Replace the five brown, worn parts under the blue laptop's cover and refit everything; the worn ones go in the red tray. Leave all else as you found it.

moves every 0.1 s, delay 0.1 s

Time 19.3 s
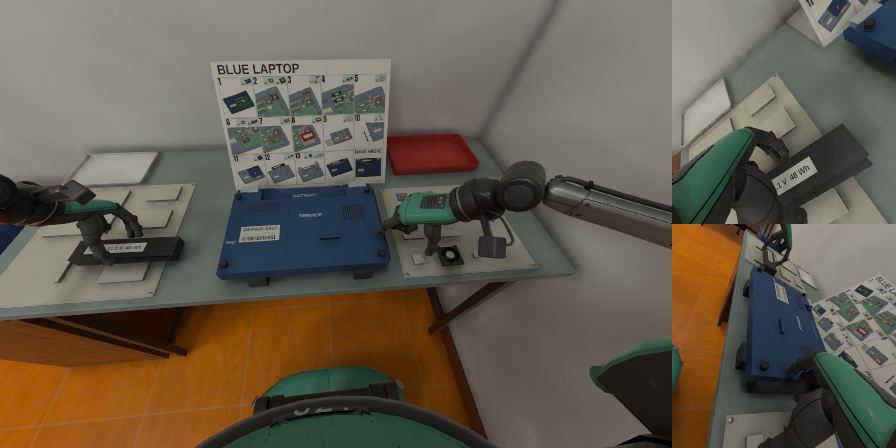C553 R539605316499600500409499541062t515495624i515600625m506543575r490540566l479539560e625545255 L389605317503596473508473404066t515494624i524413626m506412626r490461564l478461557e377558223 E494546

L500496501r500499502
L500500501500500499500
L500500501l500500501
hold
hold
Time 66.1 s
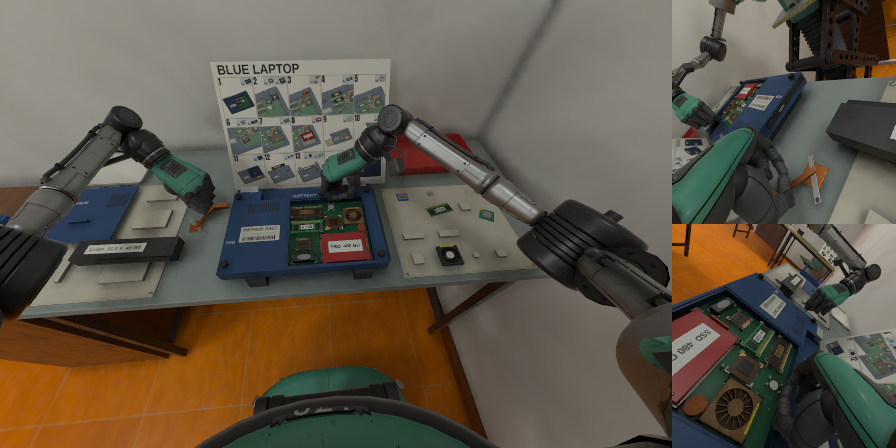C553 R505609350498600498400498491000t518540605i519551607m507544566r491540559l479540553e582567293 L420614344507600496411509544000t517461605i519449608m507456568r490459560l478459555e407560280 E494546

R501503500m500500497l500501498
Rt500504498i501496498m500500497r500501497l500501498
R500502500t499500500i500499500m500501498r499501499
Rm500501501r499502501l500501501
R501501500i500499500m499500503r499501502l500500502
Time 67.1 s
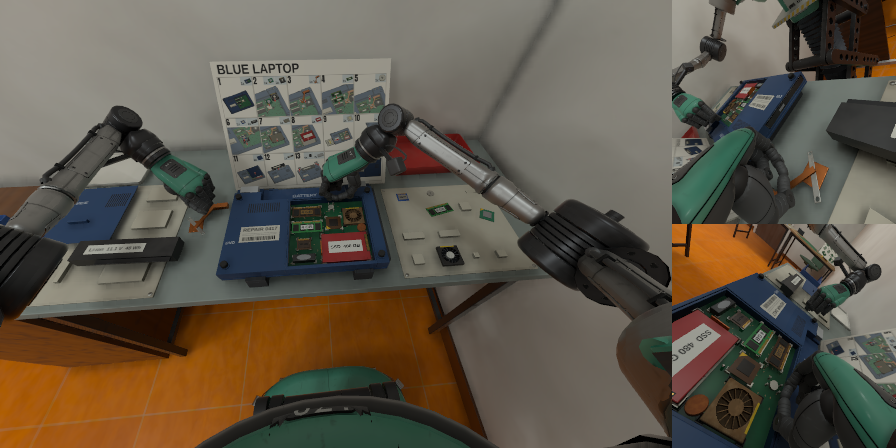C553 R505609349499600498400498491000t518540605i519551607m506545565r490542558l479541553e582567293 L420614343507600496411509544000t517461605i519449608m507456568r490459560l478459555e407560279 E494546

R500499500i501496498m500500498r500501498l500501498
R500498500t500505498i501495497
R500494500t500506497i501494496m500501499
R500490500t501507497i501493496r500500499
R500487500t501508496i502492495
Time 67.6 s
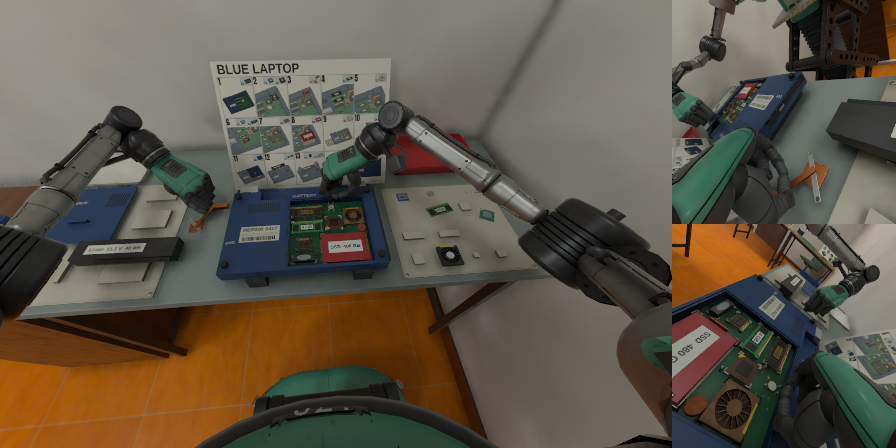C553 R505606349499600498400498491000t518540606i519551608m506545563r490543556l478542551e582566293 L420614343507600496411509544000t517461605i519449608m507456568r490459560l478459555e407560279 E494546

R500485499i502491495
R500489499t501504498i501495497m500501498r499501498l500501498
Rt500501499i500499499m500500499r500501499l500500499
Rm500499502r500500502l501499501
Rt500501499m500499504r500499504l501498503
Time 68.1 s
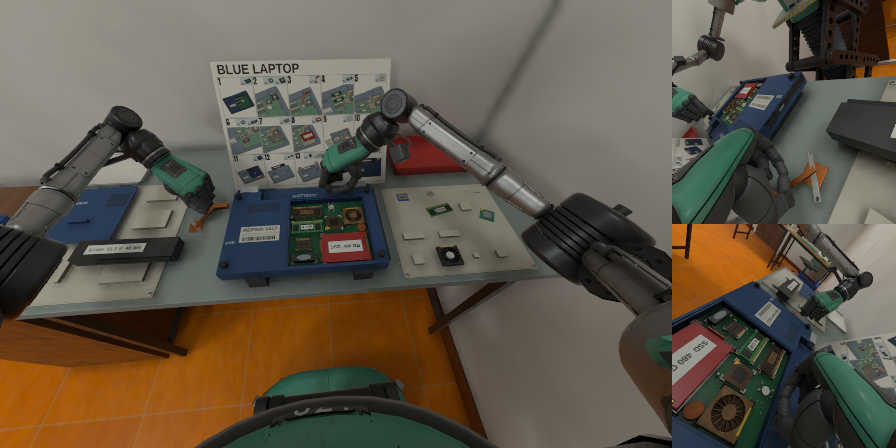C553 R505603349499600498400498491000t518540606i519551607m506545562r490543555l478542550e582565294 L420614343507600496411509544000t517461605i519449608m507456568r490459560l478459555e407560279 E494546

R500501500m500500502r500499502l500499502
R499505500t500498500i500503500m500500502r500499502l500499501
R499509500499500501500t500492501i499510501m500497505r500501504l501499505
R500507500t500489501i499514501m500499505r500498506l501499504
R500502500500500500500t500490501i498512500m500500504r500499504e502498501
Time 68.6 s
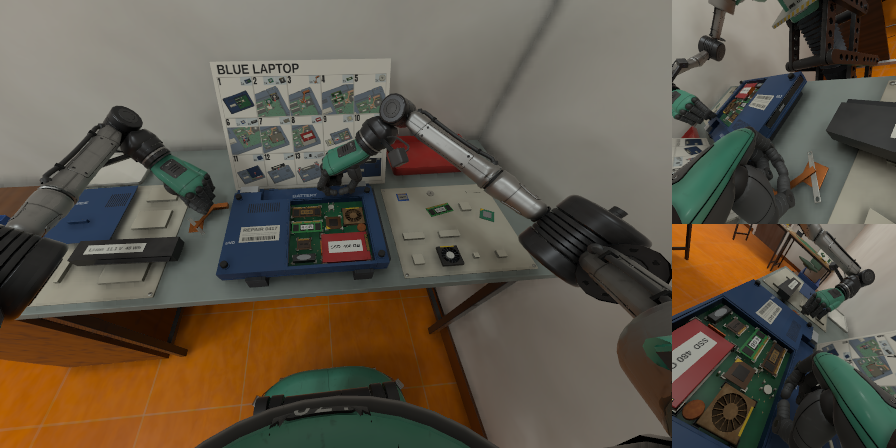C553 R505606349498600497400497491006t518531606i518562608m506543569r490541563l479540556e582566293 L420614343507600496411509544000t517461605i519449608m507456568r490459560l478459555e407560279 E494546

Rt500495500i499506500m500501506r500500502l500500502
Rr500500502
Rl500500502
Ri500499500l500500502
R500499499r500499501
R500494499r500499501
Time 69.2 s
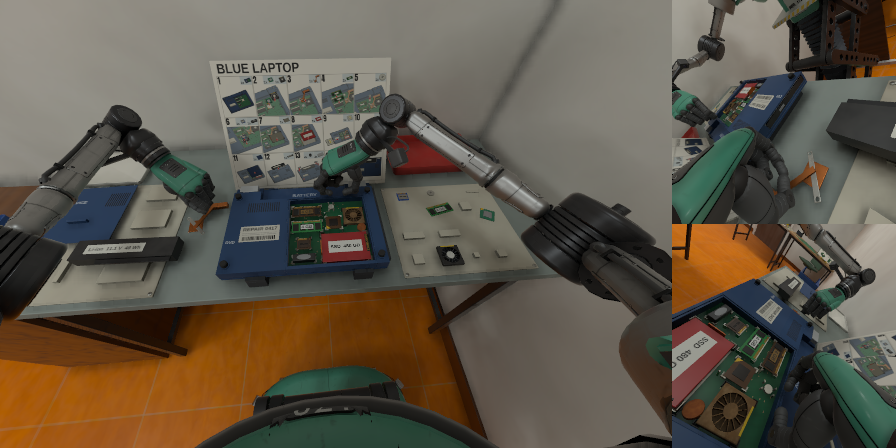C553 R505605349498600497400498491011t518528606i517565608m506543574r490541565l478539559e582565293 L420614343507600496411509544000t517461605i519449608m507456568r490459560l478459555e407560279 E494546

R501488499t500497500i500503500
R503481497500503500500t499493501i499507500 Lt500498500
R504479495499507501500t499493500
R505485495497515502500
R505493496496524503500 Lt500499499
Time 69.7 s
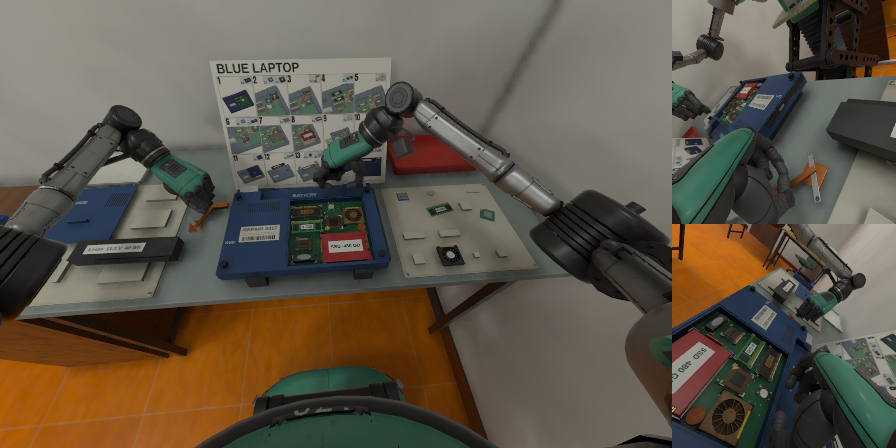C553 R506597348497600496400497503021t517522607i517572608m506543574r490540566l478539559e587563292 L420614343507600496411509544000t517460606i519449608m507456568r490459560l478459555e407560279 E494546

R505498496496528503500 Li501502498
R505499494496528503500
R506499493496528503500
R507500492496528503500 Li500502499
R507500492495528503500
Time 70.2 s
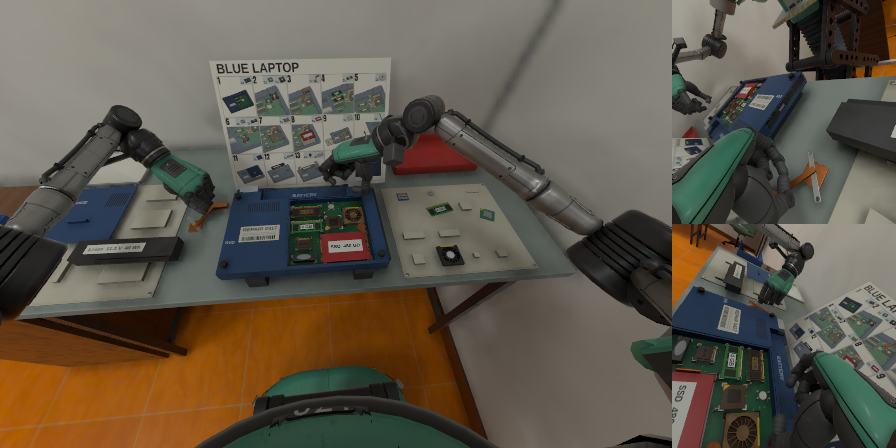C553 R509597344489599493415495553022t517521606i517572608m506543574r490540566l478539559e598565283 L420614343507600496411509544000t517460605i520449607m507456568r490459560l478459555e407560279 E494546

R506500492495528503500e515498488
R506500492495528503500
R506500492495528503500
R507500492495528502500
R507500492496528502500
